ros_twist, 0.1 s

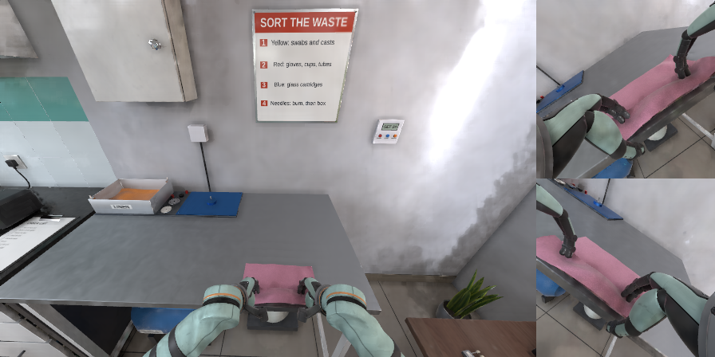R 389 -93 20, -2 26 -96, 100 1 -2, 44, tips 12 11 105, 18 68 105, 4 68 106. L 387 47 20, -1 -26 -97, -100 -2 2, 45, tips 12 -11 104, 18 -68 105, 4 -68 105. Base. Head 1 27. Camera 107 2 599, 87 2 -50, 2 -100 0

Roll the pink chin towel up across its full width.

right_twist: {linear: {x: -0.049, y: -0.002, z: -0.003}, angular: {x: 0.00, y: -0.08, z: -0.01}}
right_gripper: {position: 0.044}
right_thumb: {thumb_x: 0.000, thumb_y: 0.000, thumb_z: 0.000}
right_index: {index_x: 0.000, index_y: 0.000, index_z: 0.000}
right_middle: {middle_x: 0.000, middle_y: 0.000, middle_z: 0.000}
left_twist: {linear: {x: -0.049, y: 0.005, z: -0.004}, angular: {x: 0.00, y: 0.00, z: 0.00}}
left_gripper: {position: 0.045}
left_thumb: {thumb_x: 0.000, thumb_y: 0.000, thumb_z: 0.000}
left_index: {index_x: 0.000, index_y: 0.000, index_z: 0.000}
left_middle: {middle_x: 0.000, middle_y: 0.000, middle_z: 0.000}
cmd_vel: {linear: {x: 0.000, y: 0.000}, angular: {z: 0.00}}
head: {pan: 0.00, tilt: 0.00}
